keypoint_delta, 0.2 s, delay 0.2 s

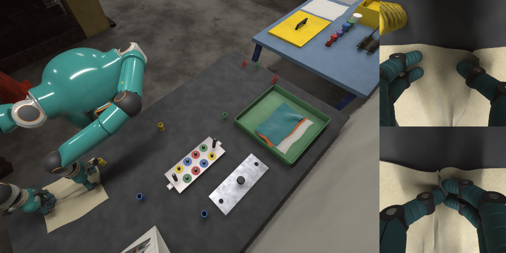R -625 761 98, -1 100 1, -61 -2 79, 0, tips 0 -6 142, 12 7 144, -12 8 145. L -472 760 200, -2 100 3, 47 3 -88, 42, tips 0 26 144, 12 -33 147, -12 -32 147. Base. Camera 777, -5 86 52, 100 5 0

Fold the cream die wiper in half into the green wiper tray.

R500502499501501500501501500t500520488i500483492m500482491 L501505498516501472485499529t500524501i500492501m500495499 B500500500
